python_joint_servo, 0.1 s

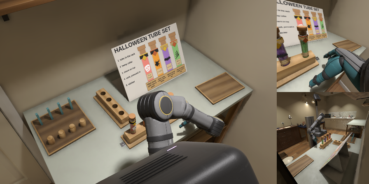R joints 14 48 -62 125 -65 -70 104, 326 -326 79, 50 34 -80, 54 -84 -3, 56, tips 12 -6 104, 13 88 104, 5 36 63. Torso joints 597. Base. Camera -71 211 960, 55 -39 -74, -57 -82 0
arm.servo_j([0.237, 0.846, -1.086, 2.184, -1.129, -1.218, 1.822])
arm.gripper.move(0.056)
arm.move_thumb(0.012, -0.006, 0.104)
arm.move_index(0.013, 0.088, 0.104)
arm.move_middle(0.005, 0.036, 0.063)
torso.move(0.597)
base.move(0.000, 0.000, 0.000)

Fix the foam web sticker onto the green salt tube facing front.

arm.servo_j([0.193, 0.900, -1.156, 2.104, -1.199, -1.152, 1.787])
arm.move_thumb(0.013, -0.006, 0.104)
arm.move_index(0.013, 0.092, 0.102)
arm.move_middle(0.005, 0.036, 0.062)
torso.move(0.596)
